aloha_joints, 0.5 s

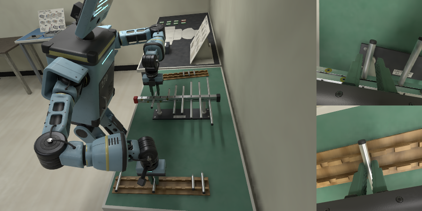R joints 74 78 -74 98 82 -75 -72, 410 -493 36, 0 1 -100, -100 -4 0, 10. L joints 107 18 -97 115 87 -83 7, 355 20 125, 1 0 -100, 100 0 1, 24. Torso joints 479. Base. Camera 581 -953 808, -17 77 -61, 98 12 -12
[1.869, 0.315, -1.696, 2.008, 1.517, -1.454, 0.126, 0.22, 1.292, 1.360, -1.286, 1.717, 1.425, -1.316, -1.249, 0.10, 0.479, 0.000, 0.000, 0.000]

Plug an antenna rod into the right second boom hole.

[1.926, 0.535, -1.673, 2.021, 1.582, -1.479, -0.073, 0.22, 1.404, 1.315, -1.248, 1.893, 1.436, -1.488, -1.041, 0.00, 0.479, 0.000, 0.000, 0.000]
